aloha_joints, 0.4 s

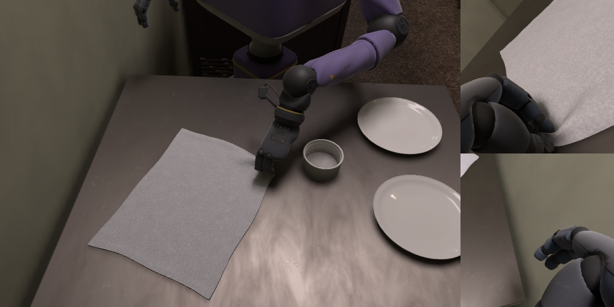R joints 33 -8 -47 112 -11 -113 43, 413 20 1089, 0 0 -100, 100 0 0, 83, tips 17 -11 104, 26 92 107, 7 92 107. L joints 1 42 -1 97 24 -61 32, 448 479 917, 1 -1 -100, -92 -39 -1, 0, tips 17 -32 106, 26 -45 107, 7 -46 107. Torso joints 475. Camera 853 860 1596, -40 -52 -75, -77 64 -3
[0.020, 0.733, -0.010, 1.690, 0.413, -1.063, 0.566, 0.00, 0.017, -0.032, 0.106, 0.026, -0.045, 0.107, 0.007, -0.046, 0.107, 0.575, -0.144, -0.826, 1.949, -0.190, -1.978, 0.746, 1.00, 0.017, -0.011, 0.104, 0.026, 0.092, 0.107, 0.007, 0.092, 0.107, 0.475]

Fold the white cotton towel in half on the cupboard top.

[-0.109, 0.723, 0.035, 1.831, 0.366, -1.115, 0.638, 0.00, 0.021, -0.066, 0.088, 0.026, -0.025, 0.094, 0.007, -0.034, 0.101, 0.575, -0.144, -0.827, 1.950, -0.190, -1.979, 0.746, 1.00, 0.017, -0.011, 0.104, 0.026, 0.092, 0.107, 0.007, 0.092, 0.107, 0.475]
